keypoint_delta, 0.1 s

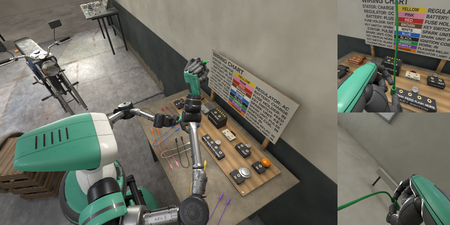R 109 357 608, 68 -45 58, -63 -77 14, 1, tips 18 35 106, 19 56 107, 6 45 63, -10 43 56, -22 42 51. L 74 780 620, 62 75 -24, -46 10 -88, 12, tips 17 -28 106, 18 -66 108, 6 -43 74, -10 -40 66, -22 -39 59. Base. Camera 984, -6 72 69, 100 8 0

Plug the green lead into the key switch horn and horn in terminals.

R500500500t501517492i504482486m500500500r500499500l500500500 L500500500502500504498501496t500497500i500502500m500500500r500500500l500500500
